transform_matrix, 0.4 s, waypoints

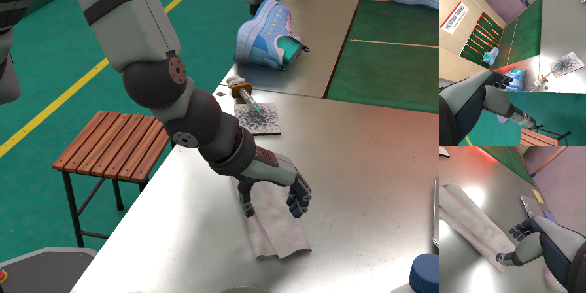R 403 -485 53, 2 0 -100, 97 -25 2, 49, tips 13 9 104, 18 70 105, 3 70 105, -10 70 102. L 434 -49 236, 0 0 -100, -100 0 0, 81, tips 13 10 103, 18 -89 104, 3 -89 105, -11 -90 102. Camera 130 -946 543, 32 75 -58, 90 -43 -5
right matrix: 0.245 0.969 0.025 0.403 0.969 -0.245 -0.001 -0.485 0.005 0.024 -1.000 0.053; gripper: 0.049; thumb: 0.013 0.009 0.104; index: 0.018 0.070 0.105; middle: 0.003 0.070 0.105; ring: -0.010 0.070 0.102
left matrix: 0.000 -1.000 -0.002 0.434 -1.000 0.000 0.002 -0.049 -0.002 0.002 -1.000 0.236; gripper: 0.081; thumb: 0.013 0.010 0.103; index: 0.018 -0.089 0.104; middle: 0.003 -0.089 0.105; ring: -0.011 -0.090 0.102

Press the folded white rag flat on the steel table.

right matrix: 0.245 0.969 0.029 0.403 0.969 -0.245 -0.006 -0.479 0.001 0.030 -1.000 0.068; index: 0.018 0.071 0.105
left matrix: 0.000 -1.000 -0.001 0.434 -1.000 0.000 0.001 -0.049 -0.001 0.001 -1.000 0.235
